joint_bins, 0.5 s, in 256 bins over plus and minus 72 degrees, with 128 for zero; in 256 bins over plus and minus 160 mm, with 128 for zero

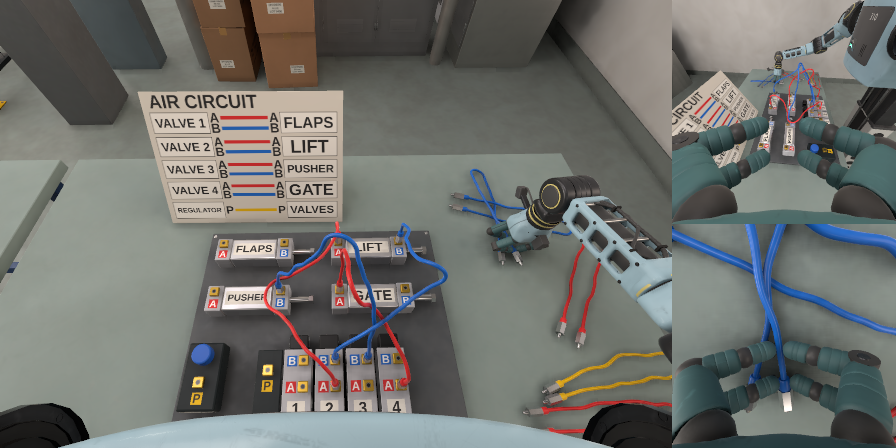R joints 27 48 -36 70 56 -72 93, 490 -413 814, 8 1 -100, 7 -100 -1, 5, tips 19 -15 109, 19 7 109, -19 13 108, -19 -12 106. L joints -18 69 44 86 142 -110 17, 346 418 1222, 9 -94 -34, -99 -10 1, 25, tips 19 21 109, 19 -21 109, -19 -21 109, -19 21 109. Torso joints 793. Base. Head 0 57. Camera 121 2 1480, 54 0 -84, 0 -100 0

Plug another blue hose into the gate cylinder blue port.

128 128 128 128 128 128 128 0 128 132 125 128 122 123 128 121 124 128 134 124 128 128 128 128 128 128 128 58 128 128 128 128 128 128 128 128 128 128 128 128 128 128 128 128 128 128
